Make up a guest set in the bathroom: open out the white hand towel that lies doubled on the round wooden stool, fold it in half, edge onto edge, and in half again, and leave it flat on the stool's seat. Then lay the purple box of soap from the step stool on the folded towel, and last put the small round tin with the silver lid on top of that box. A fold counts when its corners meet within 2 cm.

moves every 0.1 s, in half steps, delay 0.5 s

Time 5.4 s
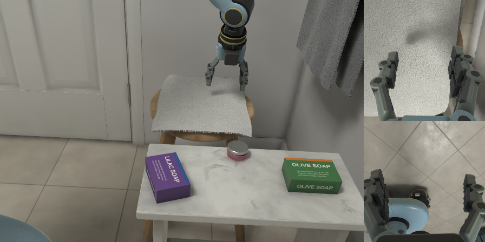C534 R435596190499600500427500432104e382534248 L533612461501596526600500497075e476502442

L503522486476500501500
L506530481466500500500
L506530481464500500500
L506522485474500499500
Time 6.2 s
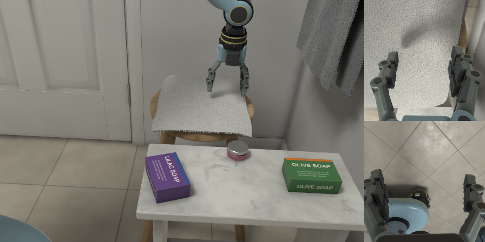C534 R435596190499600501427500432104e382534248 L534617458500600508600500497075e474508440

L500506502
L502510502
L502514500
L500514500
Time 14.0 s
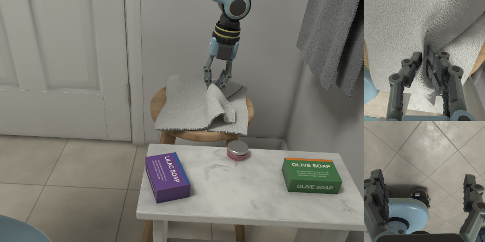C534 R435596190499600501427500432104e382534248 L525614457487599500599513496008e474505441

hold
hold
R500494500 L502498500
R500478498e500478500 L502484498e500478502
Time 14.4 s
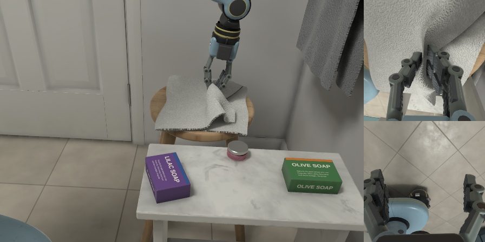C534 R435596190499600501427500432104e382534248 L525614457487599500599513496008e474505442

R500462498e500456500 L502466498e497460506
R500448498e500446500 L502450500e499446508
R500454502500500500500e500450502 L500452502e499446508
R500462500e500450502 L500460502e497458506
R500468502e500450500 L498466500e494464503
R498472500e500448500 L498472500e492472501
R498486502e500456498 L498482502e492486497
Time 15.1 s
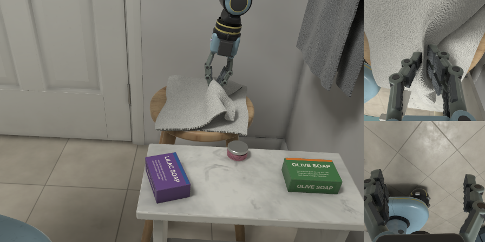C534 R435591190499600500427500432104e382529248 L525610457488599500599512496008e474501442

L500496502
hold
hold
hold
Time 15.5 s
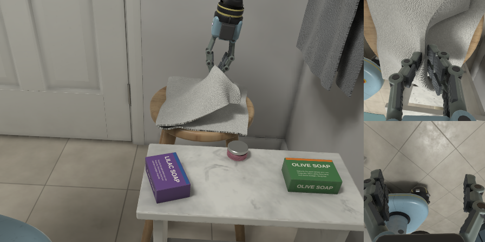C534 R435581190499600500427500432104e382518248 L525600457488599500599512496008e474492443

hold
R500502500
hold
hold
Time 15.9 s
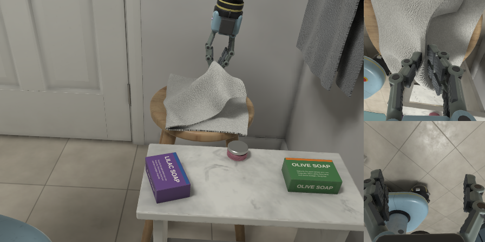C534 R435580190499600500427500432104e382513248 L525598457487599500599513496008e472491442

hold
hold
L462508502501498508500
L423512504502498518500
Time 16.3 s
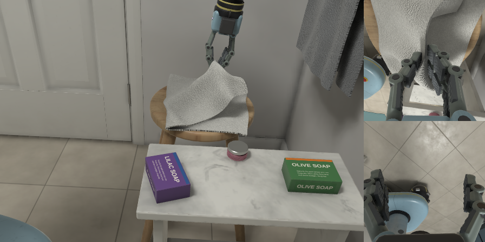C534 R435579190499600500427500432104e382513248 L525598457487599500599513496008e473491443

L405514504502500520500
L405512502500500520500
L405512502500498520500
L405512504500498518500
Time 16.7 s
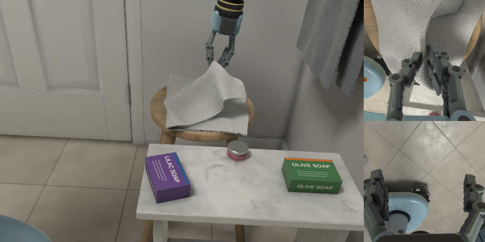C534 R435580190499600500427500432104e382513248 L525598457487599500599513496008e473491443

L407516504501500514500
L411522503499500508500
L417534501498500500500
L421544502499500494500
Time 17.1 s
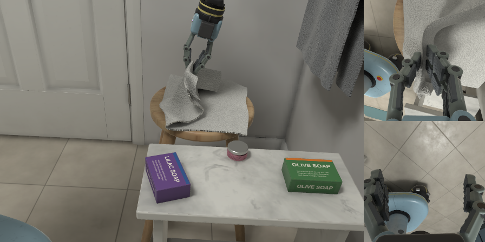C534 R435580190499600500427500432104e382513248 L507600458475597501597525497005e469486447

L432552501499500488500
L443560502500500484500
L464572502500500482500
L480582502500500478500
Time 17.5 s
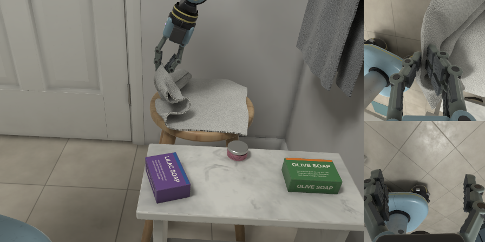C534 R435580190499600500427500432104e382513248 L488603458466594501594534498005e465483451

L492588501499500476500
L498584502499500476500
L500554500502500484500
hold
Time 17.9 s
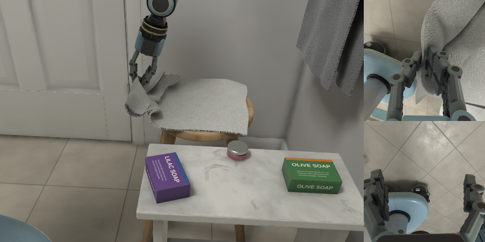C534 R435579190499600500427500432104e382513248 L473614459473596501596527497005e453488455

hold
hold
L500502500498500498500
hold
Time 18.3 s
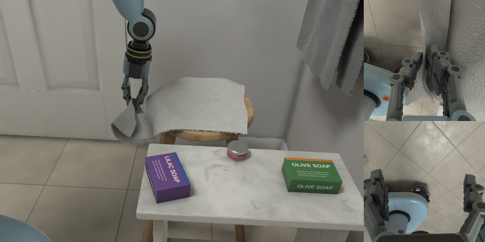C534 R435579190499600500427500432104e382513248 L469632459488599499599512498005e440505449

hold
hold
hold
hold
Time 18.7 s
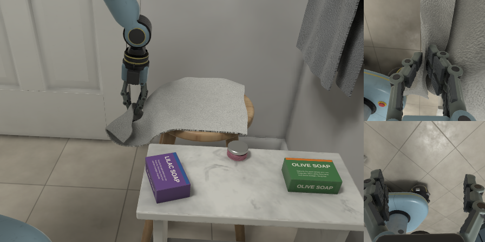C534 R435579190499600500427500432104e382513248 L469634459491600501600509498005e439507448

hold
hold
hold
hold
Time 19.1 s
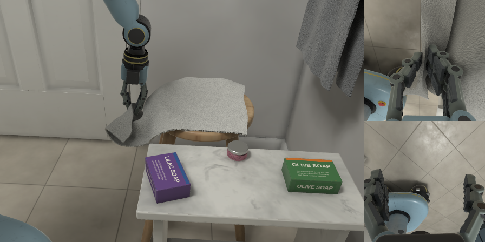C534 R435579190499600500427500432104e382513248 L469634459491600500600509497005e439507448

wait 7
L500502502500500500524
hold
hold
hold
hold
hold
hold
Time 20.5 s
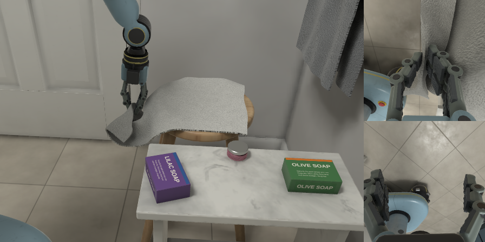C534 R435579190499600500427500432104e382513248 L469634459491600500600509498008e439507448

hold
L500498500
L500472502504502498500
L502444502510502499492
